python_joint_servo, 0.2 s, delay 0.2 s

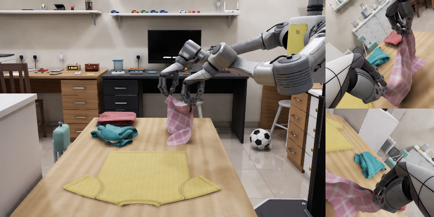R joints 63 35 -64 103 39 -73 60, 694 -8 935, 3 2 -100, 94 35 4, 0, tips 18 45 133, 25 61 135, 7 62 135, -11 57 131. L joints 48 61 -59 131 35 -74 68, 594 185 934, 5 -2 -100, -97 23 -5, 0, tips 18 -45 133, 25 -58 135, 6 -58 134, -12 -54 131. Torso joints 705. Base. Camera 679 1485 1222, 3 -97 -24, -100 -3 0
right.servo_j([1.108, 0.602, -1.111, 1.804, 0.676, -1.282, 1.048])
right.gripper.move(0.000)
right.move_thumb(0.018, 0.045, 0.133)
right.move_index(0.025, 0.061, 0.135)
right.move_middle(0.007, 0.062, 0.135)
right.move_ring(-0.011, 0.057, 0.131)
left.servo_j([0.841, 1.067, -1.023, 2.283, 0.610, -1.287, 1.181])
left.gripper.move(0.000)
left.move_thumb(0.018, -0.045, 0.133)
left.move_index(0.025, -0.058, 0.135)
left.move_middle(0.006, -0.058, 0.134)
left.move_ring(-0.012, -0.054, 0.131)
torso.move(0.705)
base.move(0.000, 0.000, 0.000)

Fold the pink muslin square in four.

right.servo_j([1.140, 0.660, -1.072, 1.849, 0.698, -1.398, 1.154])
right.move_thumb(0.018, 0.054, 0.130)
right.move_index(0.024, 0.054, 0.133)
right.move_middle(0.007, 0.059, 0.133)
right.move_ring(-0.011, 0.056, 0.131)
left.servo_j([0.971, 0.981, -1.002, 2.197, 0.689, -1.404, 1.221])
left.move_thumb(0.018, -0.053, 0.130)
left.move_index(0.024, -0.051, 0.133)
torso.move(0.704)
